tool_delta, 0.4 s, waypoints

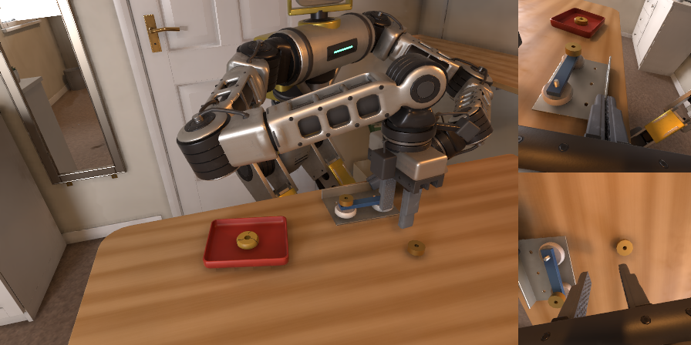R 188 346 436, 0 100 0, 29 0 -96, 40. L 201 387 586, -88 45 -14, -15 0 99, 3. Base. Camera 1189, -5 51 86, 100 9 0

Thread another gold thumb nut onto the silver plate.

R512527511500500513500 L500500500500499499498 B500500500
